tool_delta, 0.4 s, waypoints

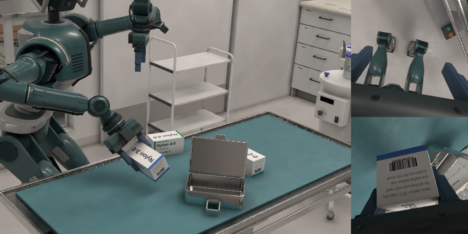R -57 726 1445, 67 72 -15, 65 -49 58, 59. L -102 577 1938, 0 100 0, -9 0 -100, 110. Camera 822, 2 37 93, 100 -5 0

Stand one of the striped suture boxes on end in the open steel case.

R472527502494499551497 L500500500
